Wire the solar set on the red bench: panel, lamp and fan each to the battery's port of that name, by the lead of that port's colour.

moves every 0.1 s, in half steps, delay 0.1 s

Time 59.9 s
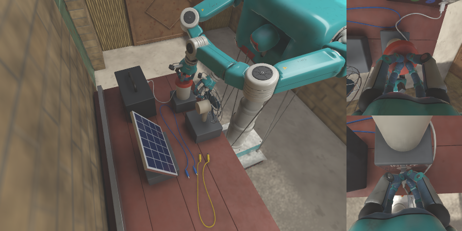C554 R531697433438576482531546583004t500498620i506500622m500516621r483500621e519618484 L511660425478595520410472534008t500514623i509500621m500492621r489500623e567604358

Lt500495500i498500502m500502502r506500500
Lt500495500i497500501m500502501r506500499
Lt500495500i496500501m500503501r507500499
Lt500494499i495500500m500504500
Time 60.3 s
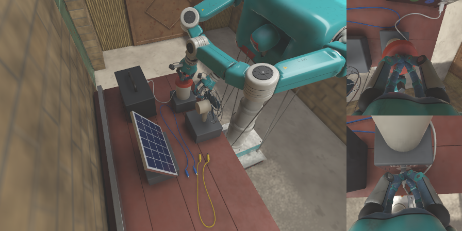C554 R531697433438576482531546583004t500498620i506500622m500516621r483500621e519618484 L511659426478595520410472534002t500509624i507500623m500494623r491500625e567604358

Lt500496498i495500498m500504498r508500496
L500518500t500485491i481500488m500519488r522500486
R494498498 L500520500t500475482i468500473m500532473r536500470
R490498499 L502520500t500469473i461500459m500539459r542500456
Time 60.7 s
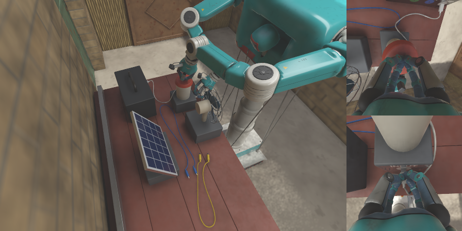C554 R531697433438576482531545583004t500498620i506500622m500516621r483500621e519618484 L511660426478595520410472534000t500506623i506500623m500495623r494500624e567604358

R486498497r536500471 Lt500471474m500538460
R482498495 Li462500460r540500457
R481498493 Lt500472475
R481498493
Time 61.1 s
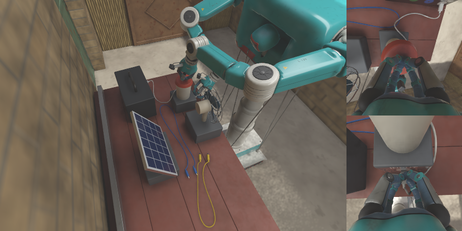C554 R530697432439577482532545583004t500498620i506500622m500516621r483500621e518617484 L511660426477595520410471534000t500505622i505500622m500495622r495500623e567604358

R481498493m500464470
hold
hold
hold
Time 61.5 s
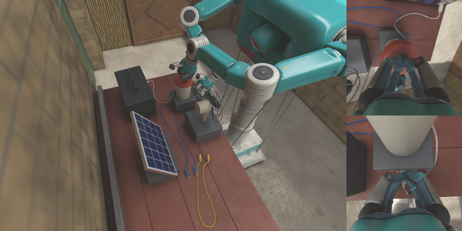C554 R529698432439577482532545583004t500498620i506500622m500516621r483500621e518617485 L511660426477595521410471534000t500505622i505500622m500495622r495500623e567604358

hold
hold
hold
hold
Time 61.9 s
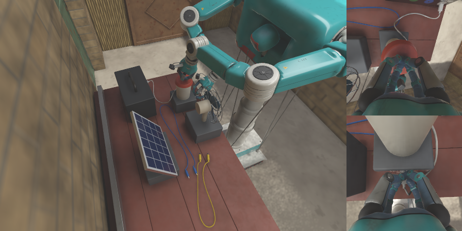C554 R529698432439577482532545583004t500498620i506500622m500516621r483500621e518617485 L511660426477595520410471534000t500505622i505500622m500495622r495500623e567604358

hold
hold
R494498498
R496498498t500515486i470500472m500470477r531500478 L500516496
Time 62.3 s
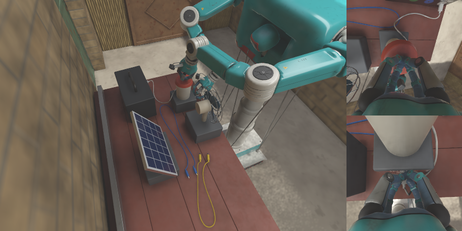C554 R529697432439577482532545583004t500498620i506500622m500516621r483500621e518617485 L511660426477595520410471534000t500505622i505500622m500495622r495500623e567604358

R498498500t500498498i492500491m500487493r514500493 L500512496
R500498500t500481503i513500500m500504501r497500501 L500510496t500472476i462500461m500537461r540500458
R502498500t500479504i518500502m500508502r493500502 L500508496t500479483i470500473m500530473r532500471
R504498502i517500503m500509502r493500502 L500504496t500495495i489500492m500510492r511500491
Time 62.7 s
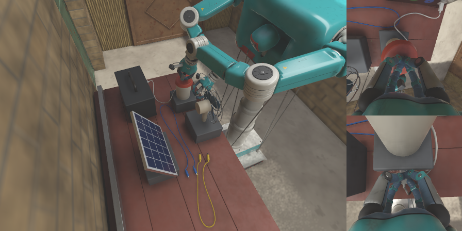C554 R529697432438576482531546583015t500490620i509500620m500518622r481500622e518618484 L511660426478595520410472534000t500505622i505500622m500495622r495500624e567604358

R506492502t500487503i517500503m500507501r494500501 L500500496t500507500i506500500m500494500r494500499
R508482501t500488503i515500502m500504500 L500492498t500508501i508500501m500492501r492500500
R516464503t500480502i522500501m500509500r491500500 L502482498t500506501r494500500
R524450506t500486502i515500501m500502500r498500500e493476490 L502472502
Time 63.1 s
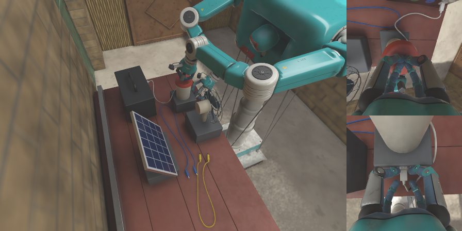C554 R531696433438576482531545583036t500477623i525500623m500526623r474500623e518617484 L511659425478596520410473534008t500512623i510500623m500490622r489500623e567603358

R535440512t500481500i512500500m500509500r491500500e494458472 L502466502
R537436518502500500500i509500500m500513500r487500500e495442462 L504468498500502500500t500504500i504500500m500496500r496500500
R510430529508500503500t500493500i506500500e489432485 L513494485502512494500t500512500i512500500m500488500r488500500
R475428542515500507500t500499500i503500500e481428515 L524522476503520488500t500520500i520500500m500480500r480500500
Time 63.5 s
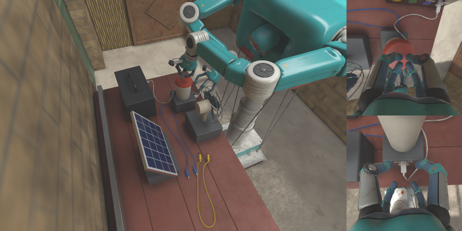C554 R538683436438576482531545584066t500457623i541500623m500536624r464500624e516605479 L511653425479596520411473535016t500515623i515500623m500486623r486500623e567601356

R443430550521498509500t500502500 L519522481503514492500t500525500i526500500m500474500r474500500
R425430551523496508500 L508508493502506496500t500527500i528500500m500471500r471500500
R421428543521496509500 Lt500527500i529500500m500470500r470500500
R420428539517500509500 Lt500523500i525500500m500474500r475500500
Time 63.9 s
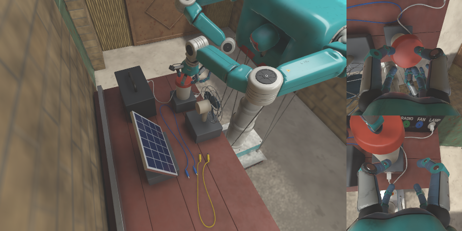C554 R524668446434574492527534590071t500458623i542500623m500542623r458500623e512587490 L514658422487596523412477543072t500544624i542500624m500458624r458500624e568603354

R418424534509504509500 Li517500499m500483499
R414420526503510508500e505418570 Lt500507499r485500498
R416420528496516504500e513426571 Lr495500499
R416420528492520505500
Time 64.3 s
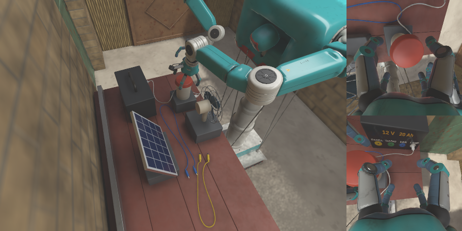C554 R506652453429571499529531591071t500458623i542500623m500542623r458500623e512569506 L514658422487596523412477543111t500562623i562500623m500438623r438500623e568603354

R416424528488522503500
R416428528486522503500
R428438525490518503500
R447450520494514502500
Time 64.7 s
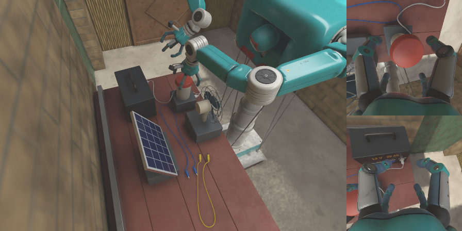C554 R487636459428569504542539582071t500458623i542500623m500542623r458500623e516561520 L514657422487596523412477543112t500563623i563500623m500437623r437500623e568603354

R473470512
R492488505
hold
hold
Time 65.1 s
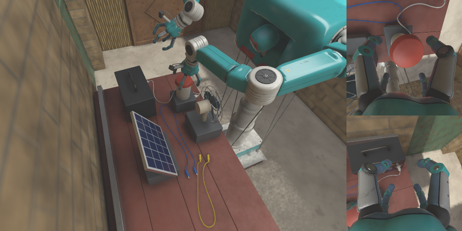C554 R482632461428569506546540579071t500458623i542500623m500542623r458500623e517560522 L514657422487596523412477543112t500563623i563500623m500437623r437500623e568603354

L501506508500500502500
L499520514500500504500
L495538516
L495548514
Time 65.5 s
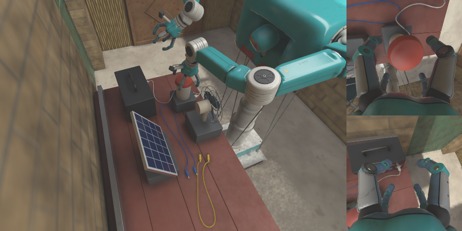C554 R482632461428569506545540579071t500458623i542500623m500542623r458500623e517560522 L513662424485596523413476543112t500563623i563500623m500437623r437500623e568606356

L497542510
L496528506
L498512504
hold
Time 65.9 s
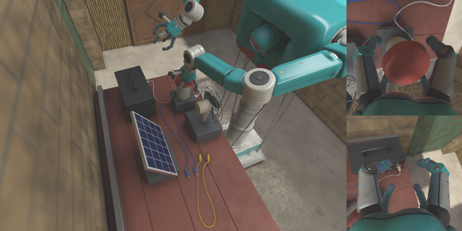C554 R482632461428569506545540579071t500458623i542500623m500542623r458500623e517560522 L512670426485596524413476543112t500563623i563500623m500437623r437500623e568610359

hold
Lt500493500i496500500m500504500r505500500
Lt500492500i495500500m500505500
Li495500500m500505500r505500500
Lt500498500i495500500m500505500r505500500
Li495500500m500505500r505500500
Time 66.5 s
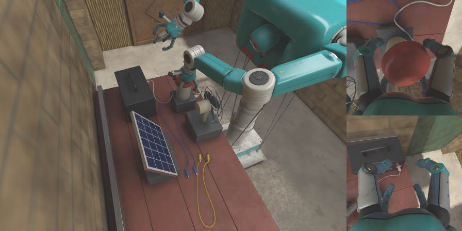C554 R482632461428569506545540579071t500458623i542500623m500542623r458500623e517560522 L512670426485596524413476543098t500556623i555500623m500445623r445500623e568610359

Li495500500m500505500r506500500
Lt500499500i495500500m500505500r506500500
Lt500497500i495500500m500505500r506500500
Lt500496500i495500500m500506500r505500500
Lt500496500i495500500m500506500r505500500
Lt500501500i495500500m500505500r505500500
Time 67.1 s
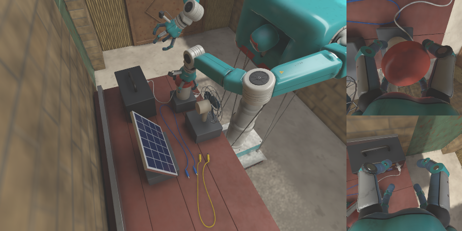C554 R482632461428569506545540579071t500458623i542500623m500542623r458500623e517560522 L512670426485596524413476543090t500554623i550500623m500450623r451500623e568610359

Li495500500m500505500r505500500
Li495500500m500505500r500500501
Li495500500m500505500r499500500
Li500500501m500505500
Lt500489500i491500499m500509499r510500499
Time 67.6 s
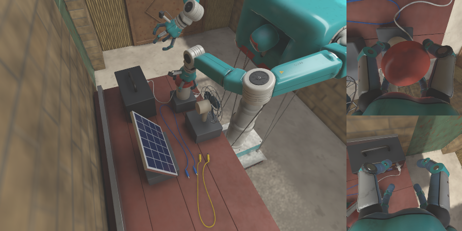C554 R482632461428569506545540579071t500458623i542500623m500542623r458500623e517560522 L512670426485596523413476543086t500556623i545500623m500456623r451500623e568610359

Lt500475498i472500493m500528493r530500494
Lt500463492i456500482m500543482r545500484
Lt500461490i453500478m500547477r547500480
L502492500m500547478r544500482
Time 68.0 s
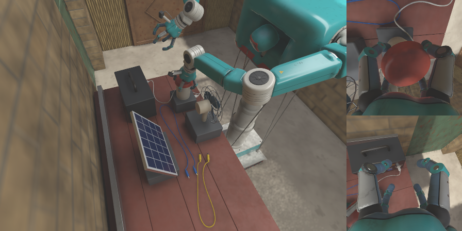C554 R482632461428569506545540579071t500458623i542500623m500542623r458500623e517560522 L512670426485596523413476543080t500552623i543500623m500458622r457500622e568609359

L500486502504502500500r543500483
L500478504i453500479r542500484
L500468504m501547478
L500460506
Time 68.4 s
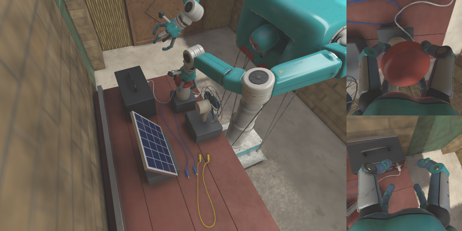C554 R481632461428569506546540579071t500458623i542500623m500542623r458500623e517560522 L512669426486596523413477543080t500551623i543500623m500458623r458500622e567609359

L502460502
L504462500
L514462495i453499478m501547478r541499484
L524472492i453499478m502547478r541499484
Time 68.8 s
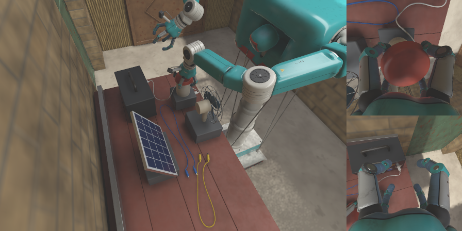C554 R482632461428569506545540579071t500458623i542500623m500542623r458500623e517560522 L512664426485596524413476543080t500551623i543500623m500458623r458500622e567606357

L532482492i453499478m502547478r541499484
L533488490i453499478m502547478r541499484
L532488492i453499478m502547478r541498484
L526490492i453498478m502547478r541498484
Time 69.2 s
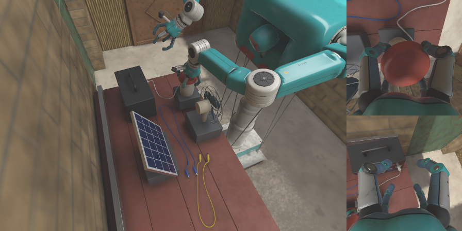C554 R482632461428569506545540579071t500458623i542500623m500542623r458500623e517560522 L518662424485596524413476543080t500551623i543500623m500458623r458500622e569606352

L518498497i453498478m502547478r541498484
L508508499i453498478m503547477r541498484
L502512502i453498478m503547477r541498484
L500508500i453498478m503547477r541498484
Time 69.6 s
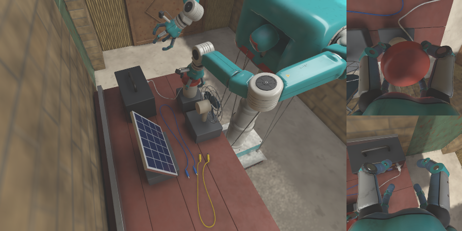C554 R482632461428569506545540579071t500458623i542500623m500542623r458500623e517560522 L521665423486596524413476543079t500551623i543500623m500458623r458500622e570608351

L502502500i453498478m503547478r541498484
L504500500i453498477m503547477r541498484
L504502502i453498477m503547477r541497484
L504502502i453498477m503547477r541497484
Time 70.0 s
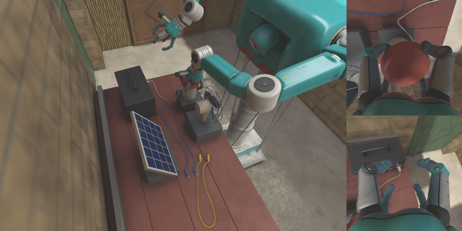C554 R482632461428569506545540579071t500458623i542500623m500542623r458500623e517560522 L520669423485596524413476543079t500551623i543500623m500458623r458500622e570610352

Lt500463491i453498477m504547477r541497484
L502496498502500500500i453497477m504547477r541497484
Li453497477m504547477r541497485
Li453497477m504548477r541497485
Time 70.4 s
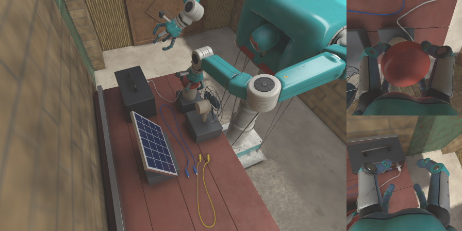C554 R482632461428569506545540579071t500458623i542500623m500542623r458500623e517560522 L520669424485596524413476543080t500551623i543500623m500458622r458500622e570610352

L502496496i453497477m504548477r541497485
L504504496i453497477m504548477r541497485
L504512494i452497477m504547477r541497485
L501512492502498498500t500464491i453497477m504547477r541497485
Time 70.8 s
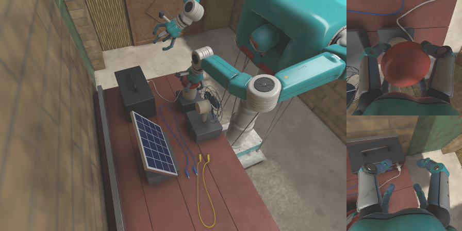C554 R482632461428569506545540579071t500458623i542500623m500542623r458500623e517560522 L521670424485596524413475543080t500551622i542500623m500458622r458500622e570610352

L501512492i453497477m504547478r541497485
Li453497477m504546478r541497485
Li453497477m504546478r541497485
L501520492t500472495i463498486m502537487r532498491
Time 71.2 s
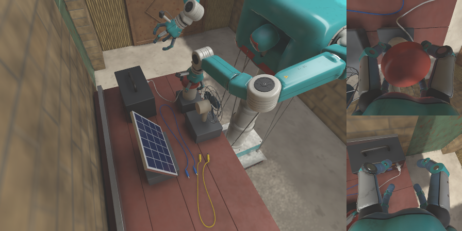C554 R482632461428569506545540579071t500458623i542500623m500542623r458500623e517560522 L521670424485596524413475543080t500551622i542500623m500458622r458500622e570610352

L501528490t500490500i486499498m501514498r512499499
L503528484500498496500t500501500i501500500m500499500r500500501
L506510478t500501500i502500500m500498500r499500500
L508480473502498496500t500501500i504500500m500496500r499500500
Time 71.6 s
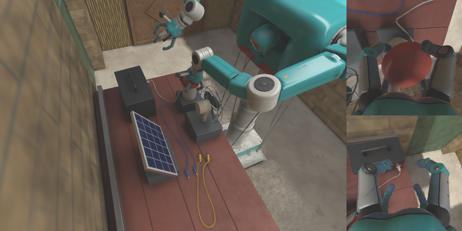C554 R482632462428569506545541579071t500458623i542500623m500542623r458500623e517560522 L521671424485596524413476543084t500556622i542500622m500458622r454500623e570611352

L512444471t500501501i505500501m500495501r499500500
L516420477t500495501i495500501m500505501
L513416481i491500501m500512501r501500500
L507430489t500488500i490500499m500510499r510500500
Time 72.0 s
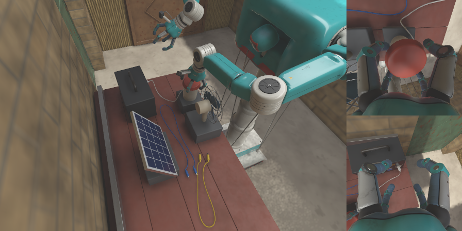C554 R482632461428569506545540579071t500458623i542500623m500542623r458500623e517560522 L523659419485596524413476542084t500554623i544500623m500456623r450500623e571603345

L504458496t500475497i474500492m500527492r530500494
Lt500497500i497500500m500503500r503500500
Lt500495500i493500501m500506501r504500500
Lt500494501i494500503m500506503r503500502
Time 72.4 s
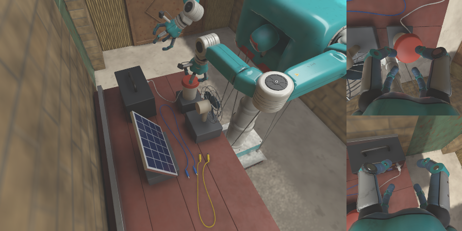C554 R482632461428569506545540579071t500458623i542500623m500542623r458500623e517560522 L523652418486596524412477542052t500539622i528500621m500473621r466500622e571600345

Lt500489500r511500501
Lt500489500i493500500m500504500r511500500
Lt500489500i495500500m500504500r512500500
Lt500489500r507500500 B500500493
